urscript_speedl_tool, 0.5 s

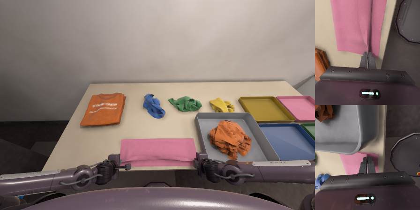R 234 732 177, 0 91 42, 0 42 -91, 2. L -224 729 169, 0 91 41, 0 41 -91, 2. Base. Head 0 50. Camera 756, 0 77 64, 100 0 0

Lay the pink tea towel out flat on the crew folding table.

speedl(in_tool([0.000, -0.004, 0.002, -0.01, 0.00, 0.00]), a=5) # right
rq_move(255) # right
speedl(in_tool([0.002, -0.001, 0.003, -0.02, 0.00, 0.00]), a=5) # left
rq_move(255) # left
set_base([0.000, 0.000, 0.000])
set_head([0.00, 0.00])
